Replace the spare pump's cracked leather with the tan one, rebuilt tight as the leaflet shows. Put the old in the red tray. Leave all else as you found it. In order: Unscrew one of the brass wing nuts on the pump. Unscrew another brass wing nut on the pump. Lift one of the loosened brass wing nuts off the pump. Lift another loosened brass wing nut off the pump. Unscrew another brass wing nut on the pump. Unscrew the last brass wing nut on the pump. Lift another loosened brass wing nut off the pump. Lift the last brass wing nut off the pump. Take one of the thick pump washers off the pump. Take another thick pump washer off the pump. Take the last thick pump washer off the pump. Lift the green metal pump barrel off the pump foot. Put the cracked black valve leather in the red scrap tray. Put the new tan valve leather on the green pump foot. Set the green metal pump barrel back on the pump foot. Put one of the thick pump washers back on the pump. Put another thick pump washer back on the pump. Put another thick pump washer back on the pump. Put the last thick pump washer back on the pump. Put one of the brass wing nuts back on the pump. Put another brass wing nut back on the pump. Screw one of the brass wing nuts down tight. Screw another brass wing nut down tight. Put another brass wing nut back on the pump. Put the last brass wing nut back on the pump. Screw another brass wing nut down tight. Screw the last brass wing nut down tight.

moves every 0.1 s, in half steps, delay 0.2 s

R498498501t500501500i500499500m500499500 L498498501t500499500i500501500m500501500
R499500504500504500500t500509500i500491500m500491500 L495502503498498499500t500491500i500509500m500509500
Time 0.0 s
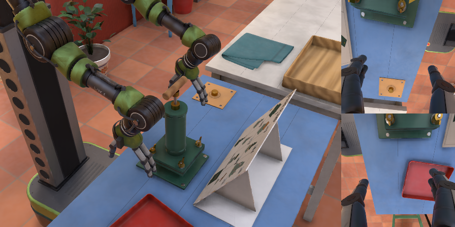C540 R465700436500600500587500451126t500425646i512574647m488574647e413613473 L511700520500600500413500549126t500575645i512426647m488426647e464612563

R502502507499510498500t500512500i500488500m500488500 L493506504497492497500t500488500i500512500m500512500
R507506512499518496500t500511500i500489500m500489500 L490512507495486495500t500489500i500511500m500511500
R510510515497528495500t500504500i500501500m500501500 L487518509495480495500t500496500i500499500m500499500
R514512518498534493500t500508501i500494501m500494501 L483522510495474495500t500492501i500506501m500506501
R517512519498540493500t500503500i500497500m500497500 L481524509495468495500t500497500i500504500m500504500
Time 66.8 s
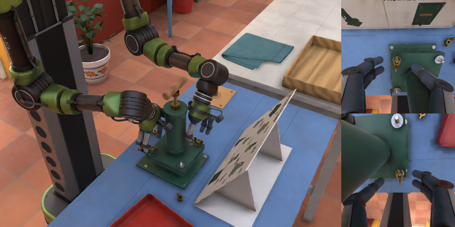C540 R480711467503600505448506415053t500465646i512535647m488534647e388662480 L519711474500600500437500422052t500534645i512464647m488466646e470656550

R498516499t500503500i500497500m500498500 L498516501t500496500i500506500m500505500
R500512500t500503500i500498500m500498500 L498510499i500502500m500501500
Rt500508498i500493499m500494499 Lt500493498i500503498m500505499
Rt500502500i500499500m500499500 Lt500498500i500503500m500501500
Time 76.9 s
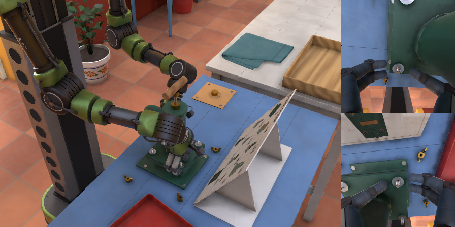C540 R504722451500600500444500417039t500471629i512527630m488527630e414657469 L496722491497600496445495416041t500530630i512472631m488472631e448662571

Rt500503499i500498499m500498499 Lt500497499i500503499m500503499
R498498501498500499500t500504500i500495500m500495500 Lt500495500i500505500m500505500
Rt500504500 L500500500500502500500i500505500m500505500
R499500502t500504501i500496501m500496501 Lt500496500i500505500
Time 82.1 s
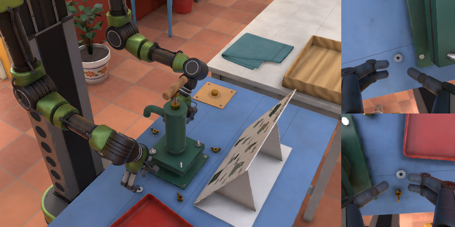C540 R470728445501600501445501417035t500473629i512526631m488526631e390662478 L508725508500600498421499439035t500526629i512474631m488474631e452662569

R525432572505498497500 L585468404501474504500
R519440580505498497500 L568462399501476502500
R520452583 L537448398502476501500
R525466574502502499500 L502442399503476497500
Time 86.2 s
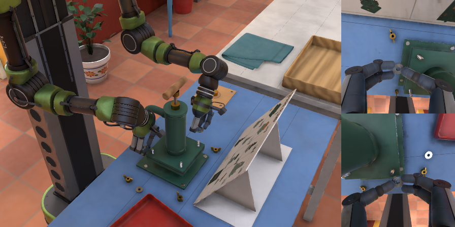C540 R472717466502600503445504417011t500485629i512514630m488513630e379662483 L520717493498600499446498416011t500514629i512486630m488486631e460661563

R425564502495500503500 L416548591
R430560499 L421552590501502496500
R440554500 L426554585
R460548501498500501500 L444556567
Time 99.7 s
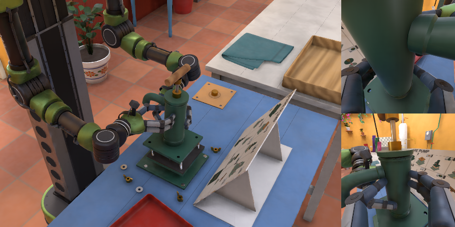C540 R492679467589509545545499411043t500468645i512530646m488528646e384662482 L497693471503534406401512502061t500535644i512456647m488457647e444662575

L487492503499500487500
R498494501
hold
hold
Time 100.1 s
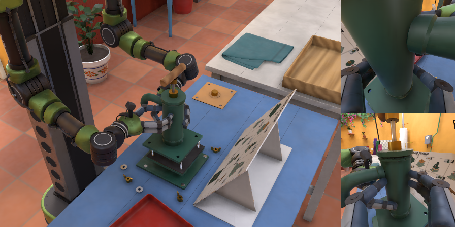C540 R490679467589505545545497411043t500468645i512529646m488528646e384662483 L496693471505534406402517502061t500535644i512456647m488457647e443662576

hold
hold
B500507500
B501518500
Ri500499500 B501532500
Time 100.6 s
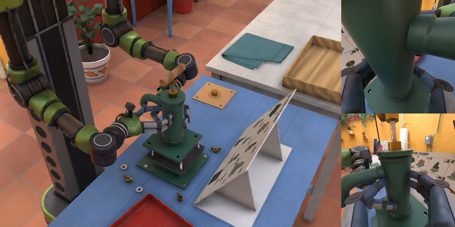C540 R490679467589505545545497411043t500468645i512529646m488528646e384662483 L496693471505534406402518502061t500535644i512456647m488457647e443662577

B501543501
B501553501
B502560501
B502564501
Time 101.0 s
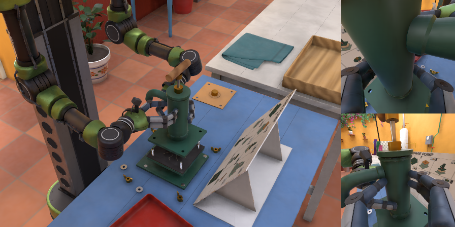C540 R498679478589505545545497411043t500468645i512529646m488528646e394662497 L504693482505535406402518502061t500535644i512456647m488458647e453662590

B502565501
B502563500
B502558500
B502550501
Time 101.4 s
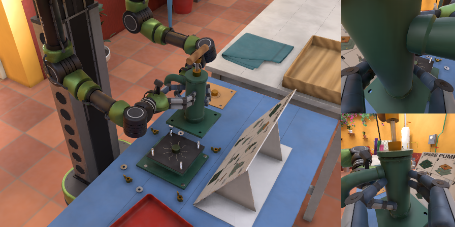C540 R515679501589505545545497411043t500468645i512529646m488528646e410662518 L520693505505534406402518501061t500535644i512456647m488458647e468662612

B501541501
B501529500
B501516500
hold
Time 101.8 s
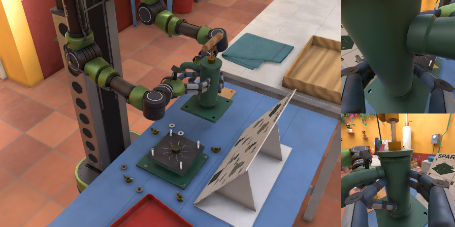C540 R527679518589505545545497411043t500468645i512529646m488528646e420662533 L532693522505534406402517501061t500535644i512456647m488458647e478662627

hold
hold
hold
hold
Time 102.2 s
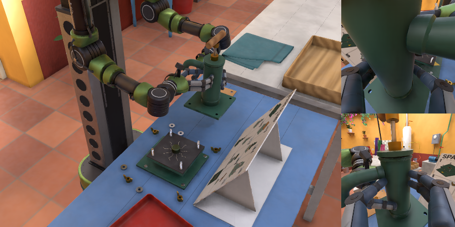C540 R527679518589505545545497411043t500468645i512529646m488528646e421662534 L533693522505535406402518501061t500535644i512456647m488458647e479662628

hold
R497512503500500500500 L498512506500500500500
R496532501 L495532503
R494558498501500498500 L494558500501500496500
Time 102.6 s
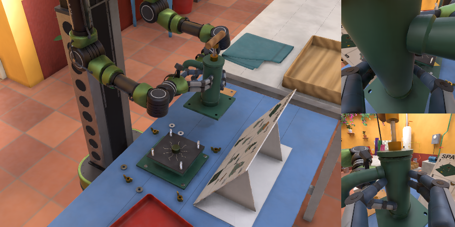C540 R528679519589505545545497411043t500468645i512529646m488528646e421662534 L533693523505534406402518501061t500535644i512456647m488458647e479662628

R496572499 L492570500
R496582499 L493578502
R498582501504500499500 L492580506500500494500
R498572501 L492570506
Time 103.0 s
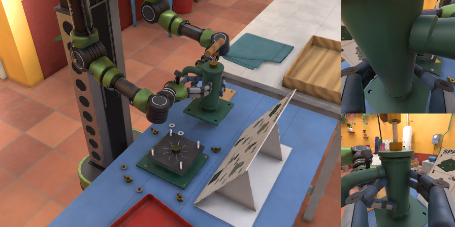C540 R527689518589504546546495411043t500469645i512529646m488528646e423662532 L533704522505535406401517501061t500535644i512457647m488458647e481662626

R498560501 L493558504
R498544499 L493542504
R500530500 L493530504
R500516500 L495514505
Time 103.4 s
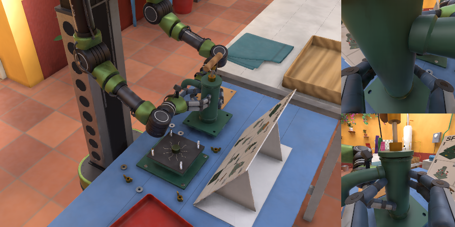C540 R526702518589503546546496411043t500468645i512529646m488528646e427662529 L532717523505535406401517501061t500535644i512457647m488458647e484662624

L495502505
hold
hold
R500502500t500503500i500501500m500502500 L495500505t500488498i500513499m500513499
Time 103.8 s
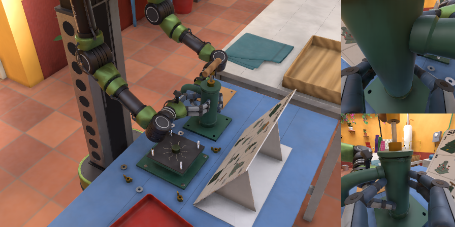C540 R526706518589503546546496411044t500467645i512529646m488528646e428662527 L532720523505535406402518501061t500535644i512457647m488458647e484662624

Rt500495501i500509501m500509501 Lt500501500i500501500m500501500
R500502500t500487501i500517501m500518501 L494498507t500502500i500499500m500499500
R498504501t500484500i500518500m500519500 Lt500503500i500497500m500497500
R491508502t500483500m500514500 L495498509t500503500i500497500m500497500
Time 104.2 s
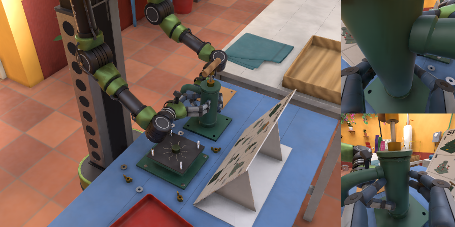C540 R526706518589503546546496411054t500464645i512535647m488535647e429662527 L532720523505534406402519501064t500537644i512455647m488457647e484662624

R483514501t500484500 L497500512t500511501i500493500m500493500
R472516496t500487499i500503500 L498496516i500493500m500493500
R464514488t500496500 L497496518
R448506479t500502500 L497494518t500504500i500500499m500500499
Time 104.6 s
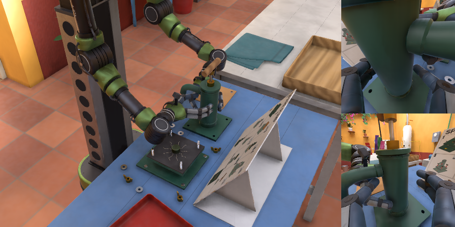C540 R524708517589503546546496411084t500447645i512548647m488548647e429662527 L532720524506535406402519501079t500546645i512449647m488451647e483662624

R437500474499502502500t500505501 L497494518i500504499m500503499
R444498470502506509500t500504500 L496492520i500504500m500503500
R464500465503512518500 L495490524i500503500
R481502464505516526500 L496488528
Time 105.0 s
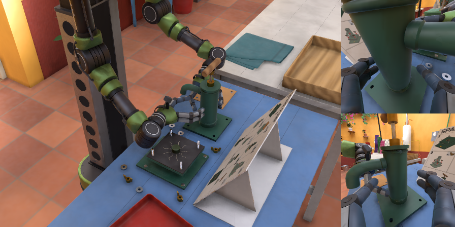C540 R515709512589504544545497411082t500449646i512548647m488548647e425662529 L532719527506535406402519501082t500549645i512449646m488451646e481662626

R489500464505520533500 L497486532i500503500
R489496466504522537500 L497486534
R486494469506522539500 L496484536
R484492468506522539500 L497484539
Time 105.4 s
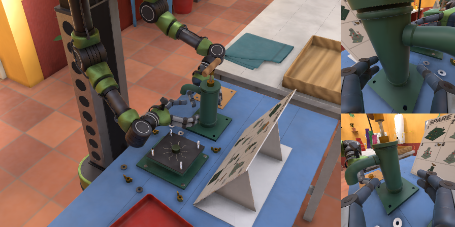C540 R512709505592522533532509406081t500450645i512548647m488548647e422662533 L531717533506535406402519501080t500549645i512452646m488452647e478662628

R483492470506522539500 L501484540501502498500i500499500
R483492470506522539500 L518484530
R483492470506522539500 L537486517502504499500
R483492470506522539500 L552486506504504499500
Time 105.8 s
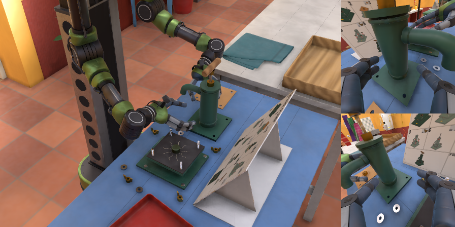C540 R510709500588540524519517403081t500450645i512548647m488548647e419662538 L532714539505535406402520502081t500549645i512452646m488452647e475661629

R485494471506524537500 L558488500504506499500
R485494473504524537500 L559488498
R485494473504524537500 L557488497502504499500
R487494473504522538500 L555486497504504499500
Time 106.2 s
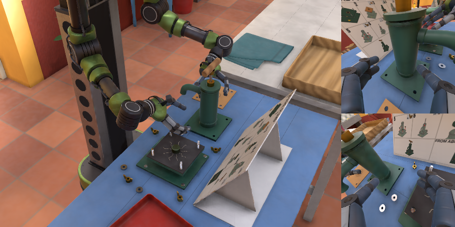C540 R507708494579559514500523403081t500450645i512548647m488548647e418661541 L541712539503537407402520505081t500549645i512451646m488452647e482662625

R487496471506524539500 L555486497
R489496472506524539500 L558486494504502499500
R491498473504524537500 L558488494502502499500
R492496471504524537500 L558486494502502499500
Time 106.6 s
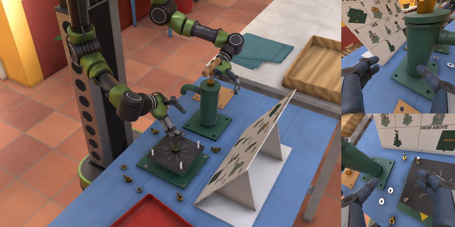C540 R505708489564576506481524405081t500450645i512548647m488548647e418661540 L551710538501539408402520508081t500549645i512451646m488452647e491662621

R492498471504524537500 L556486493502502499500
R494496471504524537500 L554486492502502499500
R494498471504524537500 L555486491502502499500
R494498469504526537500 L552488492
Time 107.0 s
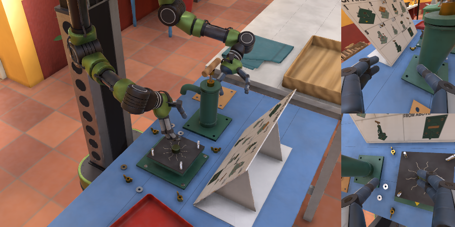C540 R503708484546589500462520409081t500450645i512548647m488548647e419662537 L561708537500540408403521509081t500549645i512451646m488452647e501660617

R492498469504526537500 L550488491502502499500
R493500467504526537500 L543490494
R493500467504524537500 L539488494504500501500
R493500467505522535500 L533490495502500501500
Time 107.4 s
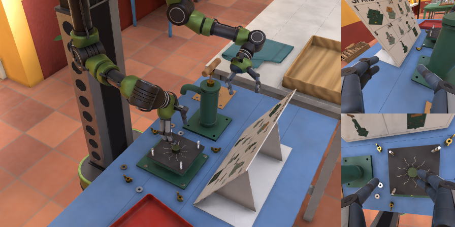C540 R502709478525597497445512417081t500450645i512548647m488548647e423662532 L571707535499541409403521511081t500549645i512451646m488452647e510658614

R492500471503520532500 L526490495
R493500475503516526500 L520494495
R495498482501512519500 L518494497502500499500
R497498489501508513500
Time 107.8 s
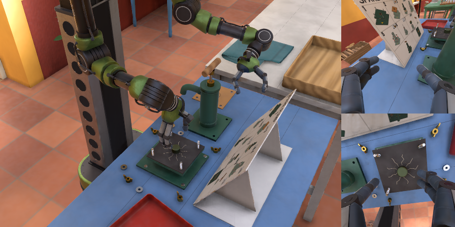C540 R500709473505600498434502425081t500450645i512548647m488548647e429662525 L576705534499542409403521511081t500549645i512451646m488452647e515656612

hold
hold
hold
hold
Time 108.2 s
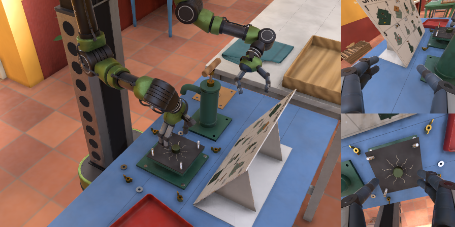C540 R500709471500600498431498427081t500450645i512548647m488548647e431661523 L577705534499543410403521511081t500549645i512451646m488452647e517655612

hold
R498498499
R498500499 L498498499
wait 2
R499514502t500509500i500492500m500492500
R501530502501500498500t500513500i500488500m500488500
R501544504t500512500i500488500
R499546502501502498500t500512500i500488500m500488500
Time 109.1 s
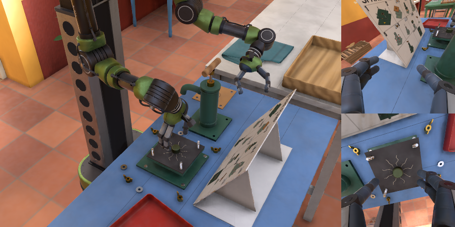C540 R500710471500600498431499427075t500454645i512545647m488546647e431661524 L577705534499543410403521511081t500549645i512451646m488452647e517655612

R498542501t500504500i500497500m500497500
R498536499t500508499i500494499m500494499
R499522502500500500500t500503500i500497500m500497500
R499510502t500505500i500495500m500495500
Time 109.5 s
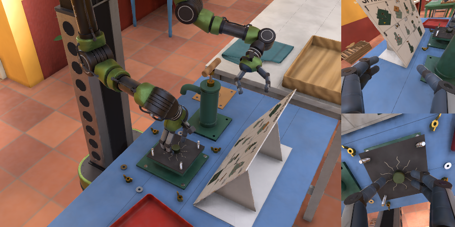C540 R500718471500600499431499428052t500466645i512534647m488535647e430661524 L577705534499543410403521511081t500549645i512451646m488452647e517655612

Ri500496500m500495500
Rt500509498i500493499m500493499
Rt500501500i500498500m500498500
Rt500506499i500495499m500495499
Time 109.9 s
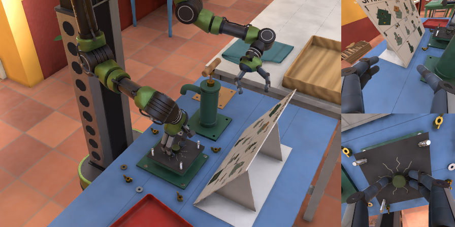C540 R500720471500600499431499428042t500471645i512530647m488529647e430661524 L577705534499543410403521511081t500549645i512451646m488452647e517655612

Rt500502501i500496500m500496500
Rt500503501
Rt500503501i500496501m500496501
Rt500504501i500496501m500496501
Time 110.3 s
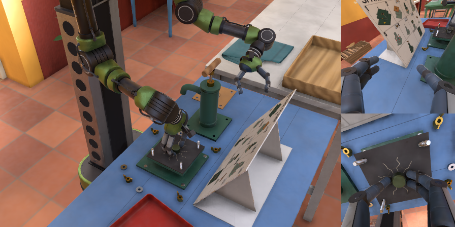C540 R500720471500600499431499428031t500476645i512524646m488524646e430661524 L577705534499543410403521511081t500549645i512451646m488452647e517655612

Rt500505500i500496500m500496500
Rt500505500i500495500m500495500
Rt500501500i500495500m500494500
Ri500495500m500499500
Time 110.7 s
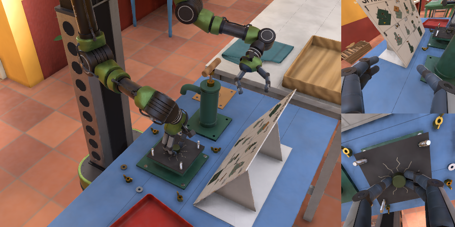C540 R500720471500600499431499428024t500480646i512520647m488521647e430661524 L577705534499543410403521511081t500549645i512451646m488452647e517655612

Rt500508497i500495498m500494498
Rt500519492i500489495m500488495
Rt500527487i500482492m500480492
Rt500527487i500481492m500480492
Rm500479491
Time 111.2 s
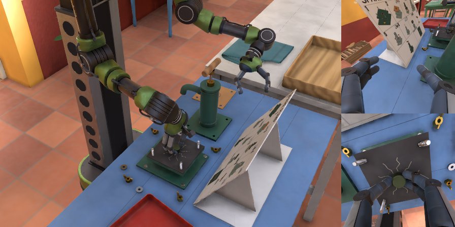C540 R500721471500600499431499428019t500482645i512517646m488519647e430661524 L577705534499543410403521511081t500549645i512451646m488452647e517655612

R498496501t500525488
R498484501
R498468501
R499454502
R499450502
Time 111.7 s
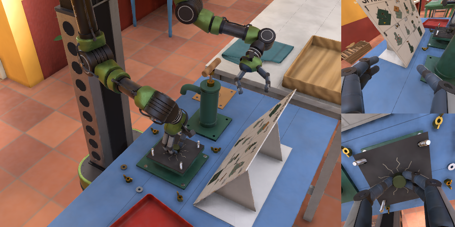C540 R500719471500600499431499428019t500483645i512517646m488519647e430661524 L577705534499543410403521511081t500549645i512451646m488452647e517655612

R498450501500506500500
R497452497500512500500
R493462481500522500500
R489472466500532500500
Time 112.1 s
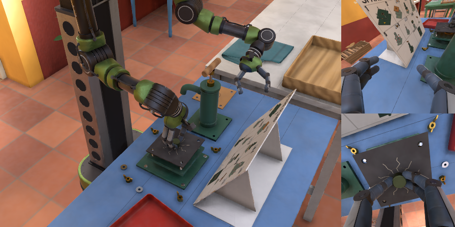C540 R500711471500600499430499429019t500483645i512517646m488519647e430661524 L577705534499543410403521511081t500549645i512451646m488452647e517655612

R484482448500540500500
R482490439500544500500
R480494432500546500500
R478498429500546500500
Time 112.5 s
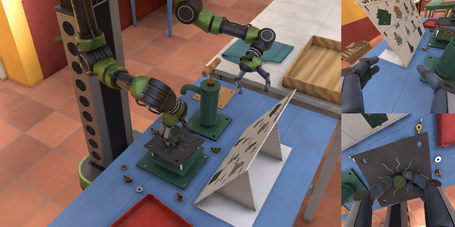C540 R498707465500600499417499444019t500483645i512517646m488519647e430661522 L577705534499543410403521511081t500549645i512451646m488452647e517655612

R477500427500546500500
R478502425500546500500
R476504423498546499500
R476506423498546499500
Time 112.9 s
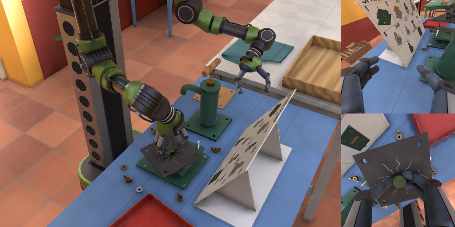C540 R495707452500600500405500469019t500483645i512517646m488519647e432661518 L577705534499543410403521511081t500549645i512451646m488452647e517655612

R476508423498546499500
R474508422498548499500
R474510422498548499500
R474510422498546499500
